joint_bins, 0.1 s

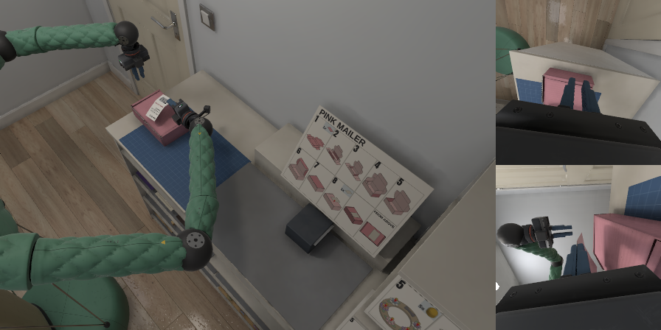R joints 69 34 -83 87 -20 34 -12, 852 65 139, 4 99 -12, 17 -12 -98, 0. L joints 74 45 -71 95 79 -98 -44, 840 264 152, 0 0 -100, 100 -2 0, 14. Torso joints 735. Base. Camera 364 -914 1253, 38 41 -83, 73 -68 0

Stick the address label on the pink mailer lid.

127 128 128 127 128 128 127 0 128 127 128 129 128 128 130 33 128 128 128 128
